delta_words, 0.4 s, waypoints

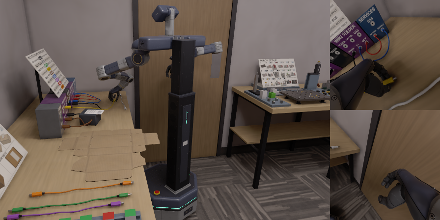R 51 495 2239, -17 98 -12, -59 0 81, 29, tips 15 25 125, 23 69 126, 7 68 125, -10 40 66, -21 40 59. L -419 651 1980, -8 99 6, 98 7 16, 15, tips 15 -29 125, 24 -59 126, 6 -60 125, -10 -40 66, -21 -39 59. Base. Camera 667, 1 35 94, 100 -2 0

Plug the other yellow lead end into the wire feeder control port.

R left 1 tipaway 0 close 1t500500500i500499500m500499500r500500499l500500499 L left 1 down 3 near 1 tipaway 0 close 15t501486496i498506498m500506497r500500498l500500499
